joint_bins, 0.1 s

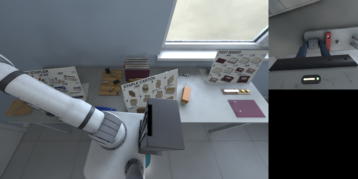R joints 15 46 115 0 18 71, 513 -122 32, 0 0 -100, -100 -6 0, 38. Torso joints 556. Base. Head -85 58. Camera -70 81 793, 5 -53 -85, -100 -9 0

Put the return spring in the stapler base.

128 125 130 128 130 128 89 128 128 128 128 128 128
